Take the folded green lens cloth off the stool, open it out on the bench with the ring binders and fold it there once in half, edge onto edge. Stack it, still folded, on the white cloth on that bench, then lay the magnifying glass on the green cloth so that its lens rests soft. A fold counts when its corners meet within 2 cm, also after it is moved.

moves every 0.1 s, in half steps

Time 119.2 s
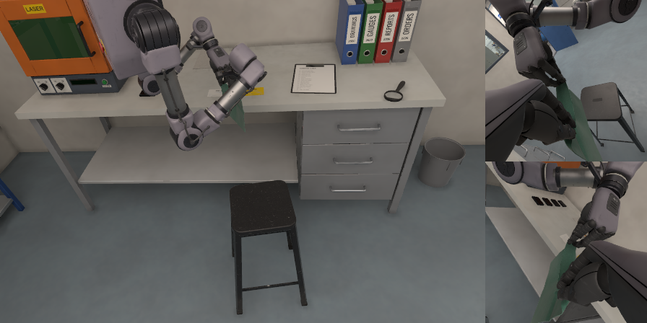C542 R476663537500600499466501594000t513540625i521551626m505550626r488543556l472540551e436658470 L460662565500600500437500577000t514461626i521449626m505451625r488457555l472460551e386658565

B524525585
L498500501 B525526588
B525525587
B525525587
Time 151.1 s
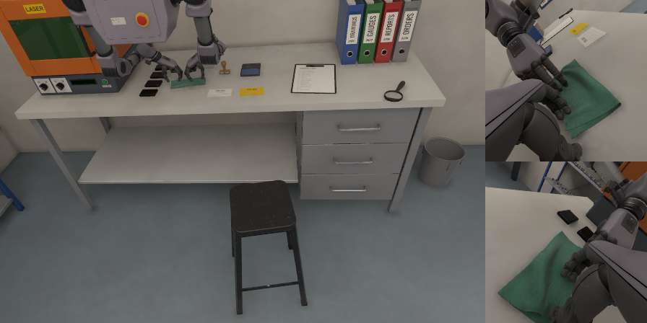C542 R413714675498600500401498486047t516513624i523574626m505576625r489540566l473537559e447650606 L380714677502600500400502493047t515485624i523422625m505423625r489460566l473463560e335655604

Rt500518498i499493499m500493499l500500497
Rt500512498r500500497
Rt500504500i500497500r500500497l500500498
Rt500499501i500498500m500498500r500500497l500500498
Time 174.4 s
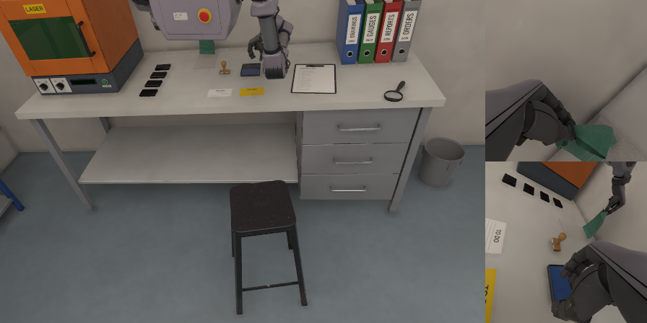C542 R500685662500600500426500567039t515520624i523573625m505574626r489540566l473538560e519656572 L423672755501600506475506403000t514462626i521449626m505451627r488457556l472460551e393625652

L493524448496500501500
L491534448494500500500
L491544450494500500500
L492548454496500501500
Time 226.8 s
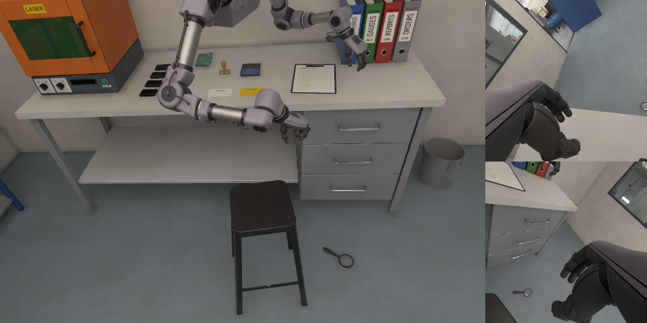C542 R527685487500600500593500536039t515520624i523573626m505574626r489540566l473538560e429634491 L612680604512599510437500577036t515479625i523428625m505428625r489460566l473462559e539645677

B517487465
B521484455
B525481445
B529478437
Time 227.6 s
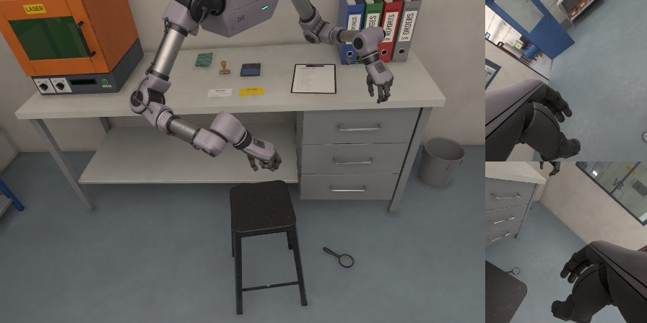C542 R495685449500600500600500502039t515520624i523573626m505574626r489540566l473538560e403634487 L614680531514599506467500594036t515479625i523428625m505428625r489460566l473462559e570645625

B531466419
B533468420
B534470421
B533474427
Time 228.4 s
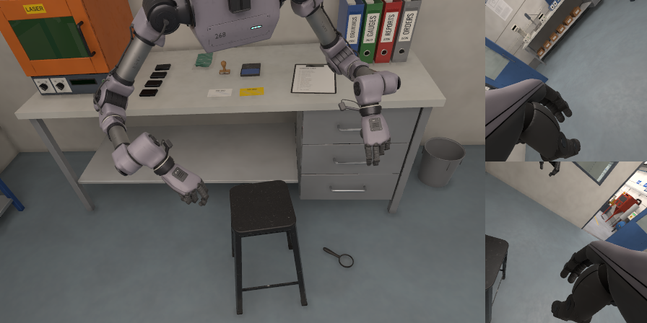C542 R440685421500600500592500461039t515520624i523573626m505574626r489540566l473538560e372634493 L583680447515599499508499600036t515479625i523428625m505428625r489460566l473462559e581645550

B515489467
B510492478
B505496489
hold
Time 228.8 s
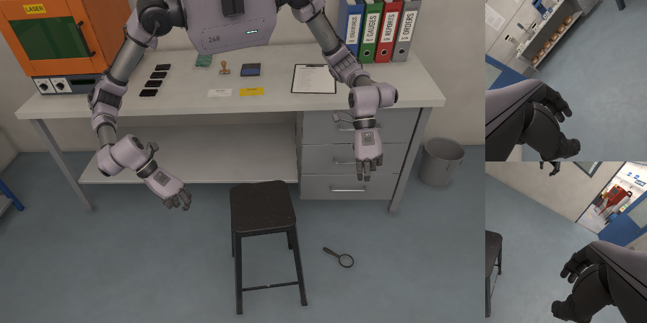C542 R430685418500600500589500455039t515520624i523573626m505574626r489540566l473538560e368634495 L574680434515599498515500599036t515479625i523428625m505428625r489460566l473462559e580645537

hold
hold
hold
hold
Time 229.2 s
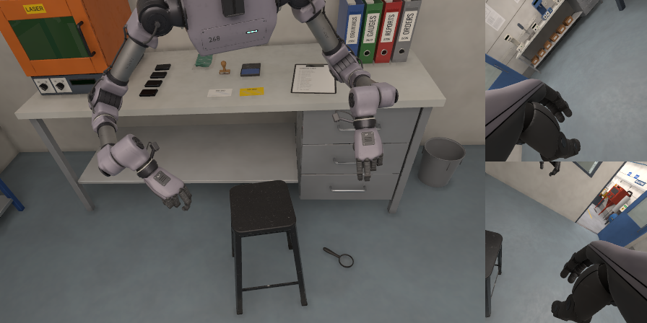C542 R431685419500600500589500455039t515520624i523573626m505574626r489540566l473538560e368634495 L575680434515599498515500599036t515479625i523428625m505428625r489460566l473462559e580645538

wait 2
L498500499
L493502502501502502500
L487504503502504507500
L482504504502506509500
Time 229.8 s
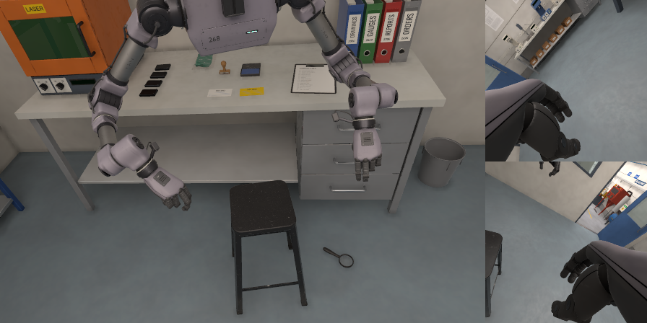C542 R431685418500600500589500455039t515520624i523573626m505574626r489540566l473538560e368634495 L573681435513599499516499599036t515479625i523428625m505428625r489460566l473462559e580645537

L476504506503508511500
L469506508504512516500
L465506507504514518500
L459502508503514521500
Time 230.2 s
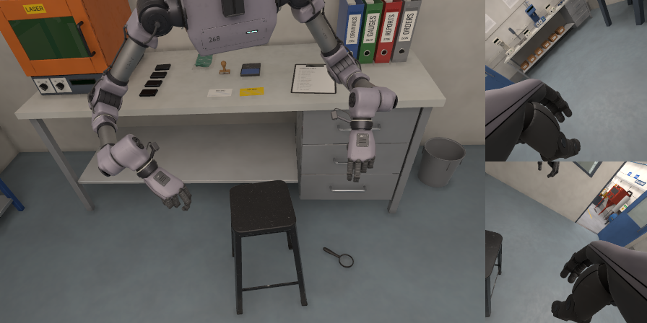C542 R431685418500600500589500455039t515520624i523573626m505574626r489540566l473538560e368634495 L567682436503600500524499597036t515479625i523428625m505428625r489460566l473462559e578646537

L454500510502516523500
L449498511501518527500
L447494511500520531500
L445488510499522533500
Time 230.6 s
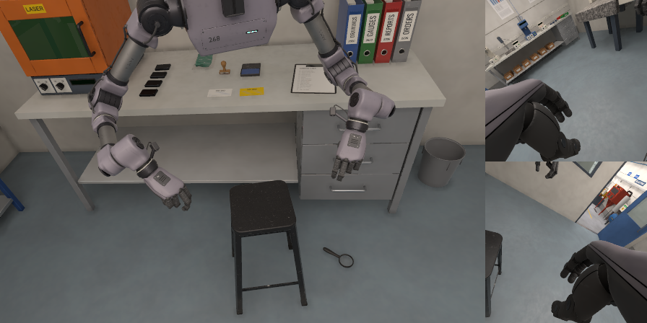C542 R431685419500600500589500455039t515520624i523573626m505574626r489540566l473538560e368634495 L555681438484599502536504593036t515479625i523428625m505428625r489460566l473462559e575648537

L445482510496522536500
L445476510492522539500
L450470509489522541500
L452462508486522544500
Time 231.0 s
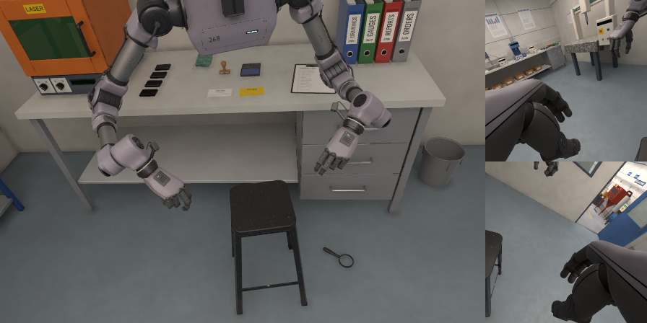C542 R431685419500600500589500455039t515520624i523573626m505574626r489540566l473538560e368634495 L543676441458591502548520585036t515479625i523428625m505428625r489460566l473462559e571650536

L459456506481518547500
L467452506478516550500
L476448504474512551500
L485442500469508554500
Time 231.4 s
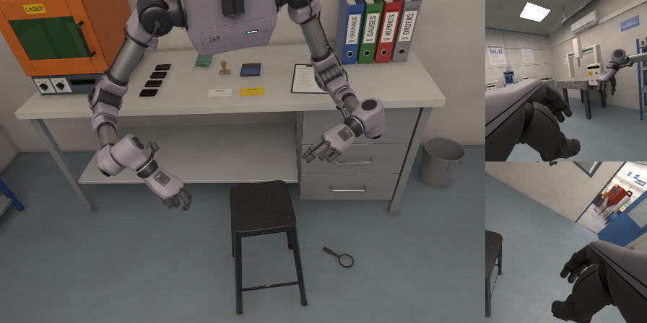C542 R431685419500600500589500455039t515520624i523573626m505574626r489540566l473538560e368634495 L535665441429570495545550574036t515479625i523428625m505428625r489460566l473462559e566652536

L500442500467504555500
L515442500464498557500
L528442497460490558500
L542442497456482555500
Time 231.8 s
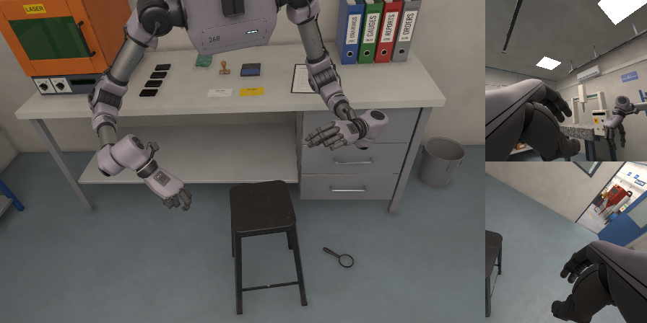C542 R431685418500600500589500455039t515520624i523573626m505574626r489540566l473538560e368634495 L537651441408534480518581556036t515479625i523428625m505428625r489460566l473462559e560654535

L561440498453474554500
L577440498451468551500
L589448501452460549500
L596460505456454548500
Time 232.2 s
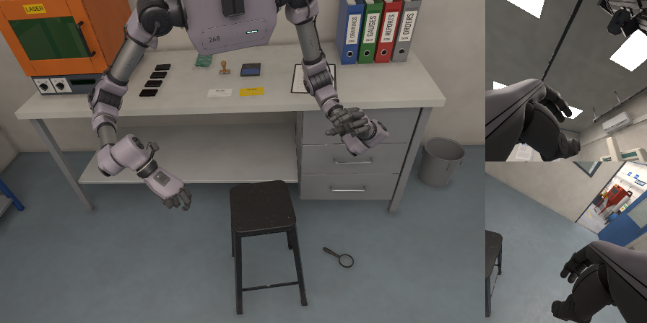C542 R431685418500600500589500455039t515520624i523573626m505574626r489540566l473538560e368634495 L552637439411489455476594524036t515479625i523428625m505428625r489460566l473462559e556656533

L605474509459448551500
L610490513464444550500
L615508518470440552500
L612526522478438552500
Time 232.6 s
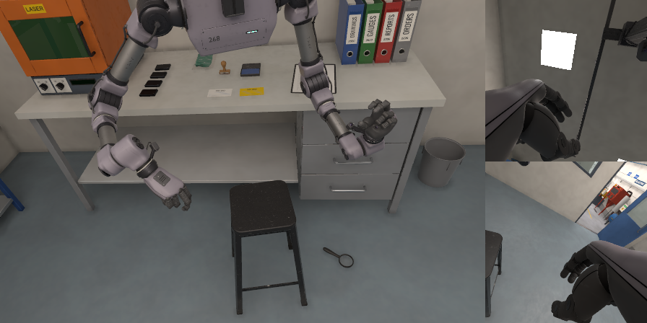C542 R431685418500600500589500455039t515520624i523573626m505574626r489540566l473538560e368634495 L577633442446447434442580483036t515479625i523428625m505428625r489460566l473462559e552656531

L611544528484434554500
L605560532489434555500
L600576537495432557500
L591590541501432558500
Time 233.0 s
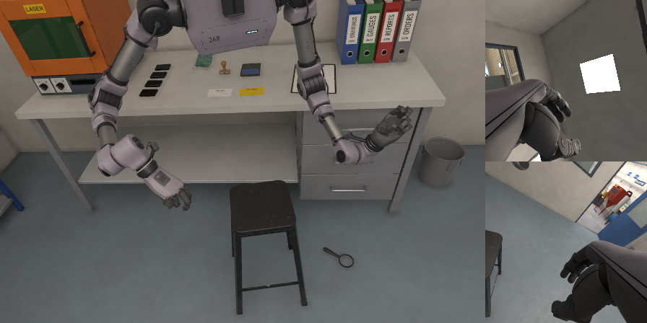C542 R431685418500600500589500455039t515520624i523573626m505574626r489540566l473538560e368634495 L601645448505431427434552446036t515479625i523428625m505428625r489460566l473462559e549657529

L576596539507434558500
L564602538513438559500
L552610539516440562500
L536610535521446561500
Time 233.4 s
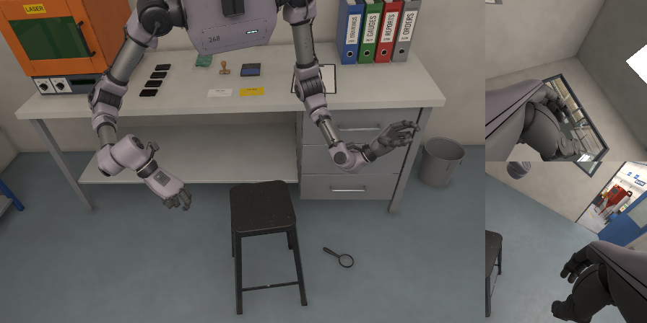C542 R431685419500600500589500455039t515520624i523573626m505574626r489540566l473538560e368634495 L618667457562452438447532422036t515479625i523428625m505428625r489460566l473462559e546657526

L529602522523450562500
L523584506523456560500
L520568489523464560500
L512560478523472560500
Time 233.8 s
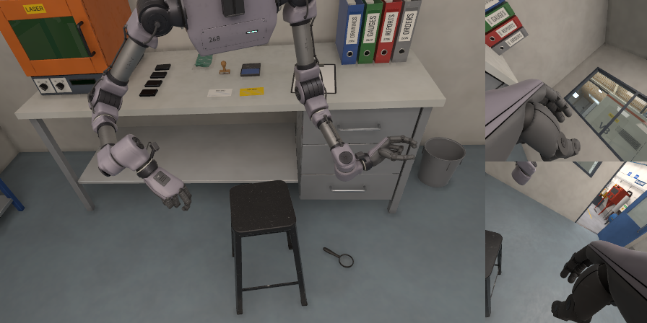C542 R431685418500600500589500455039t515520624i523573626m505574626r489540566l473538560e368634495 L624688460591495459462526411036t515479625i523428625m505428625r489460566l473462559e547657521

L501558471523478562500
L490554466523486560500
L481550462523492560500
L476544458520498557500
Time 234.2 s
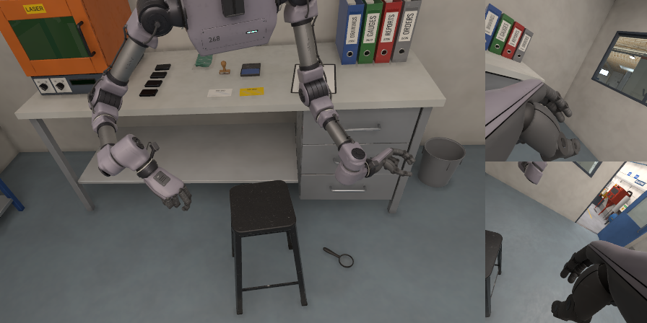C542 R431685418500600500589500455039t515520624i523573626m505574626r489540566l473538560e368634495 L622701454587540473461524411036t515479625i523428625m505428625r489460566l473462559e549655515

L471536455517504554500
L465532453515508554500
L463526453514512549500
L460520454511514544500
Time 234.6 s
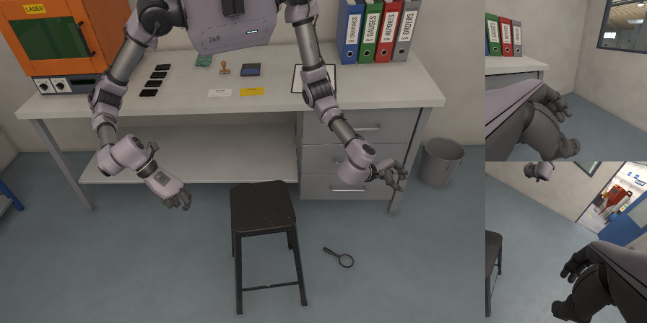C542 R431685418500600500589500455039t515520624i523573626m505574626r489540566l473538560e368634495 L614709445565572476450517415036t515479625i523428625m505428625r489460566l473462559e552653510

L460512456509516542500
L461508459507516537500
L465504462506516533500
L468502466505514528500
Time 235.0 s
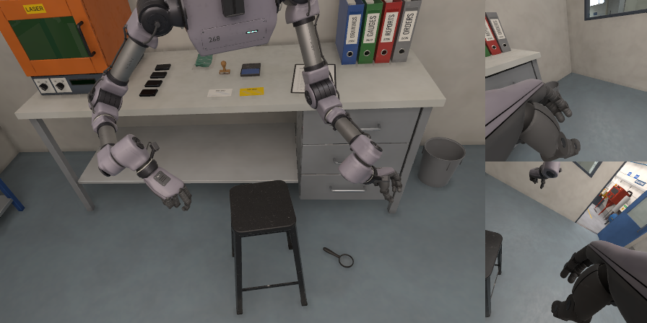C542 R431685418500600500589500455039t515520624i523573626m505574626r489540566l473538560e368634495 L605712436540588474437506422036t515479625i523428625m505428625r489460566l473462559e553652506

L470498471503514526500
L476496475501514521500
L480498480502512517500
L483498485501508513500
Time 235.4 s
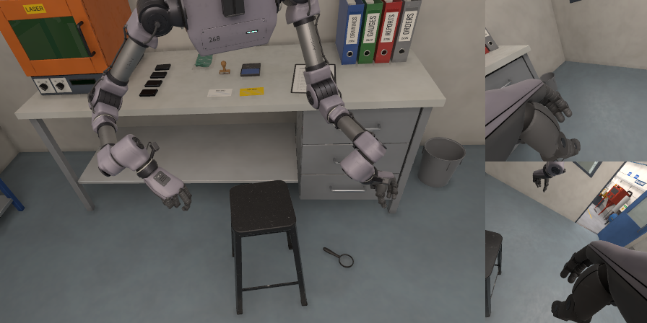C542 R431685419500600500589500455039t515520624i523573626m505574626r489540566l473538560e368634495 L599712430523593473430497429036t515479625i523428625m505428625r489460566l473462559e555651504

L489498489500506508500
L493498494
hold
hold
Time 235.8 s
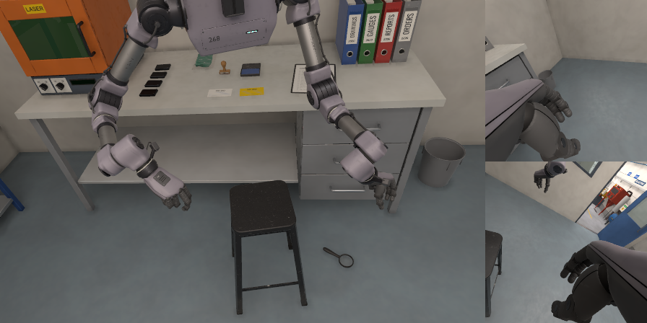C542 R431685419500600500589500455039t515520624i523573626m505574626r489540566l473538560e368634495 L597712429519594472428494431036t515479625i523428625m505428625r489460566l473462559e555651504

L501504502
L502518517502500501500
L501536533506502502500
L500556554507502504500
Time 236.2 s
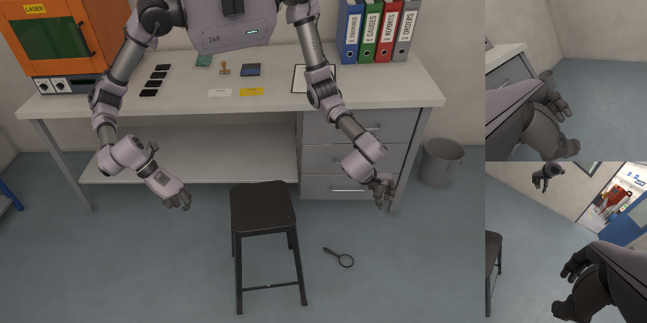C542 R431685418500600500589500455039t515520624i523573626m505574626r489540566l473538560e368634495 L597715432519595474428495431036t515479625i523428625m505428625r489460566l473462559e555651506

L501568566507504504500
L502572577507504504500
L503574583507504504500
L501572587508504502500
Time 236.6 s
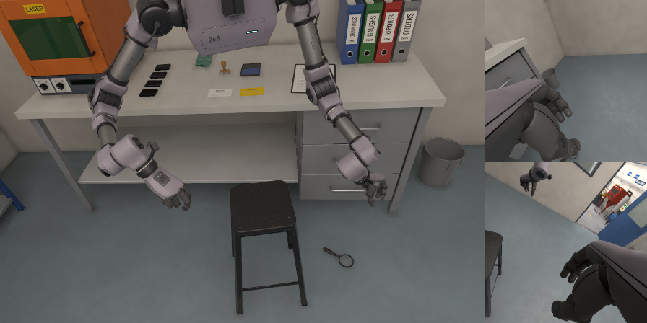C542 R431685419500600500589500455039t515520624i523573626m505574626r489540566l473538560e368634495 L597730448515597479426497433036t515479625i523428625m505428625r489460566l473462559e556654516

L499570591509502505500
L498568593509502505500
L499564595507502504500
L497558596507502504500
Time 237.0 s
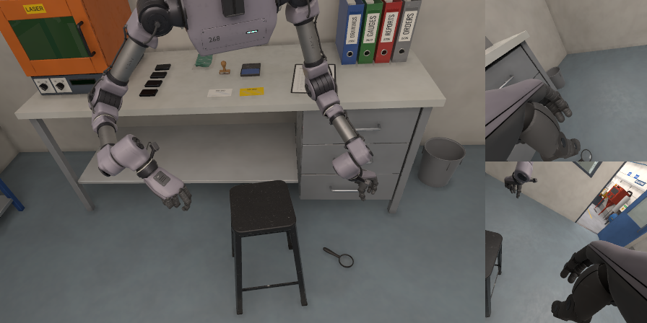C542 R431685418500600500589500455039t515520624i523573626m505574626r489540566l473538560e368634495 L597745467512598484425499434036t515479625i523428625m505428625r489460566l473462559e556655527

L496556600507502504500
L498550599507502504500
L497548603509502506500
L497544605509502506500
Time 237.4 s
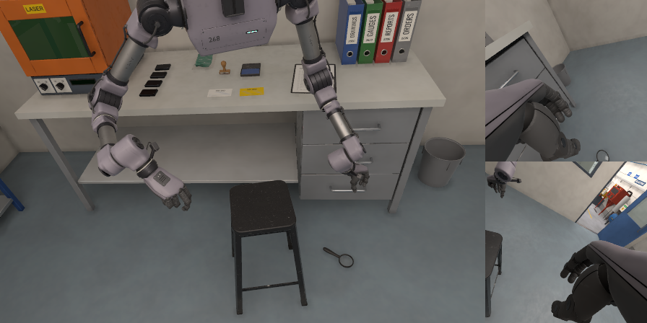C542 R431685418500600500589500455039t515520624i523573626m505574626r489540566l473538560e368634495 L596756489509599490424500435036t515479625i523428625m505428625r489460566l473462559e557655538

L497540605507500504500
L496534598505500503500
L495528590505500503500
L497520572505500503500
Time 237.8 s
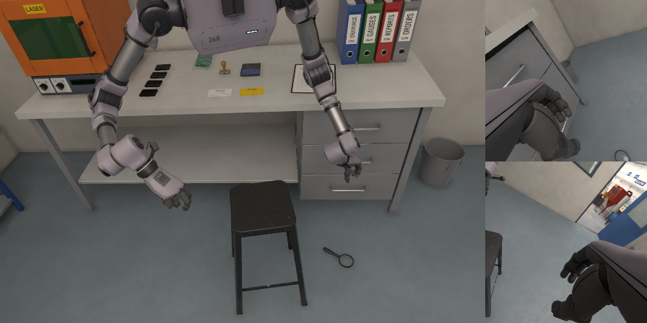C542 R431685419500600500589500455039t515520624i523573626m505574626r489540566l473538560e368634495 L595764510506600494424501435036t515479625i523428625m505428625r489460566l473462559e557654547

L499514551503500503500
L499508529
L499504510502500501500
hold
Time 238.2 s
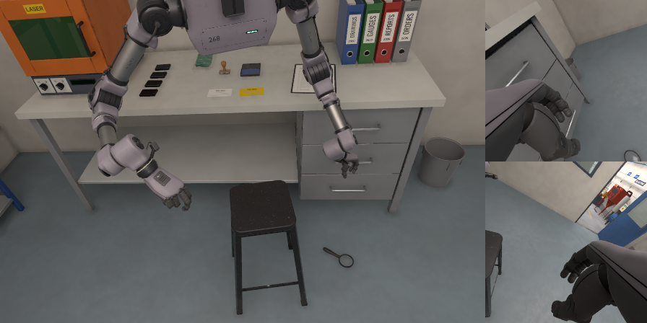C542 R431685419500600500589500455039t515520624i523573626m505574626r489540566l473538560e368634495 L595766518504600496424501435036t515479625i523428625m505428625r489460566l473462559e557653550

hold
hold
hold
R500502500
